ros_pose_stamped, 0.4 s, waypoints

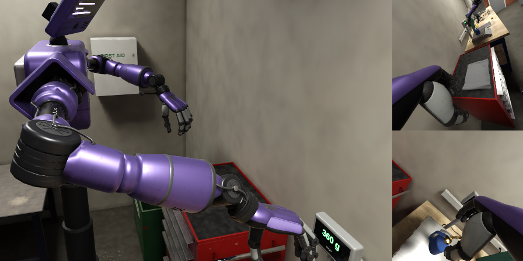R 672 -846 293, 16 -17 -97, 99 0 16, 112, tips 27 14 218, 37 152 220, 7 153 219, -22 151 213, -47 149 193. L 620 332 295, 5 -8 -100, -57 82 -9, 70, tips 26 -34 218, 37 -130 219, 7 -130 219, -22 -131 213, -48 -134 191. Camera 160 -1558 1049, 28 89 -36, 95 -30 1
right_pose: {position: {x: 0.6718, y: -0.8462, z: 0.2927}, orientation: {x: 0.706, y: 0.699, z: -0.003, w: 0.118}}
right_gripper: {position: 0.1122}
right_thumb: {thumb_x: 0.0269, thumb_y: 0.0143, thumb_z: 0.2178}
right_index: {index_x: 0.0367, index_y: 0.1522, index_z: 0.2195}
right_middle: {middle_x: 0.0070, middle_y: 0.1533, middle_z: 0.2189}
right_ring: {ring_x: -0.0219, ring_y: 0.1511, ring_z: 0.2129}
right_little: {little_x: -0.0467, little_y: 0.1492, little_z: 0.1930}
left_pose: {position: {x: 0.6197, y: 0.3321, z: 0.2950}, orientation: {x: -0.299, y: 0.953, z: -0.044, w: 0.011}}
left_gripper: {position: 0.0704}
left_thumb: {thumb_x: 0.0262, thumb_y: -0.0336, thumb_z: 0.2179}
left_index: {index_x: 0.0367, index_y: -0.1305, index_z: 0.2195}
left_middle: {middle_x: 0.0072, middle_y: -0.1299, middle_z: 0.2190}
left_ring: {ring_x: -0.0218, ring_y: -0.1313, ring_z: 0.2127}
left_little: {little_x: -0.0483, little_y: -0.1343, little_z: 0.1911}

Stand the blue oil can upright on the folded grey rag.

right_pose: {position: {x: 0.6753, y: -0.8661, z: 0.2373}, orientation: {x: 0.707, y: 0.697, z: 0.000, w: 0.122}}
right_gripper: {position: 0.1006}
right_thumb: {thumb_x: 0.0262, thumb_y: 0.0210, thumb_z: 0.2178}
right_index: {index_x: 0.0366, index_y: 0.1463, index_z: 0.2195}
right_middle: {middle_x: 0.0070, middle_y: 0.1484, middle_z: 0.2193}
right_ring: {ring_x: -0.0219, ring_y: 0.1461, ring_z: 0.2129}
right_little: {little_x: -0.0483, little_y: 0.1496, little_z: 0.1906}
left_pose: {position: {x: 0.6197, y: 0.3325, z: 0.2949}, orientation: {x: -0.299, y: 0.953, z: -0.043, w: 0.010}}
left_gripper: {position: 0.0700}
left_thumb: {thumb_x: 0.0263, thumb_y: -0.0337, thumb_z: 0.2179}
left_index: {index_x: 0.0368, index_y: -0.1301, index_z: 0.2196}
left_little: {little_x: -0.0483, little_y: -0.1344, little_z: 0.1911}
